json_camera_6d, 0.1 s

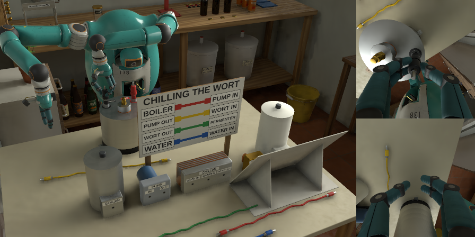R -545 18 1597, -2 84 55, -49 -49 72, 21, tips 0 -20 146, 12 19 147, -12 18 146. L -328 -118 1683, 1 82 58, -96 -15 23, 14, tips 0 16 145, 12 -15 146, -12 -16 146. Base. Camera 1877, 2 -84 -55
{"right": {"position": [-0.545, 0.018, 1.597], "rotation": [-0.874, 0.252, -0.416, -0.486, -0.488, 0.725], "gripper": 0.021, "thumb": [0.000, -0.020, 0.146], "index": [0.012, 0.019, 0.147], "middle": [-0.012, 0.018, 0.146]}, "left": {"position": [-0.328, -0.118, 1.683], "rotation": [-0.278, 0.558, -0.782, -0.961, -0.154, 0.232], "gripper": 0.014, "thumb": [0.000, 0.016, 0.145], "index": [0.012, -0.015, 0.146], "middle": [-0.012, -0.016, 0.146]}, "base": [0.000, 0.000, 0.000]}

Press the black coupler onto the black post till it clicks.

{"right": {"position": [-0.545, 0.019, 1.597], "rotation": [-0.874, 0.252, -0.416, -0.486, -0.489, 0.725], "gripper": 0.021, "thumb": [0.000, -0.020, 0.145], "index": [0.012, 0.019, 0.147], "middle": [-0.012, 0.018, 0.146]}, "left": {"position": [-0.328, -0.116, 1.685], "rotation": [-0.279, 0.559, -0.781, -0.960, -0.154, 0.233], "gripper": 0.000, "thumb": [0.000, 0.010, 0.143], "index": [0.012, -0.010, 0.145], "middle": [-0.012, -0.011, 0.145]}, "base": [0.000, 0.000, 0.000]}
